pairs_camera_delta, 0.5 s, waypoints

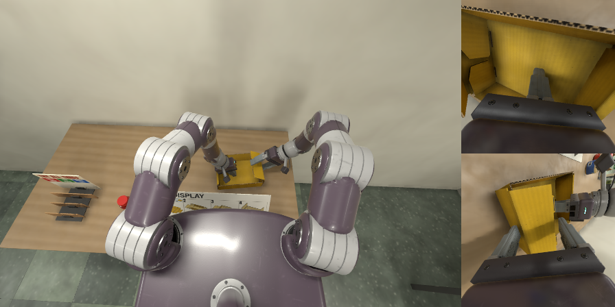R 134 53 926, -71 40 57, -70 -31 -65, 79. L 16 101 986, 41 44 80, -91 27 32, 0. Base. Camera 916, 0 -51 -86

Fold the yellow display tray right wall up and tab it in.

R: position x=+5 y=+4 z=+9 rotation rx=-0.1 ry=-0.1 rz=+0.0 grip=-29 | L: position x=+1 y=+7 z=+9 rotation rx=-0.2 ry=-0.4 rz=+0.2 | base forward=+0 left=+0 turn_left=+0.0
